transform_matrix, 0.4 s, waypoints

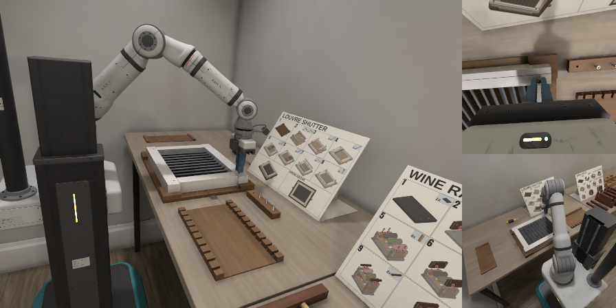R -178 -536 76, 1 0 -100, -100 1 -1, 8. Base. Camera -984 -59 445, 83 -45 -32, -45 -89 9
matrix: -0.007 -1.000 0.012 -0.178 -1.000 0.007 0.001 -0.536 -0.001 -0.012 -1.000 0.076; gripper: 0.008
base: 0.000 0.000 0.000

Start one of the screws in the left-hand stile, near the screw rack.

matrix: -0.007 -1.000 0.011 -0.178 -1.000 0.007 0.001 -0.536 -0.001 -0.011 -1.000 0.074; gripper: 0.000
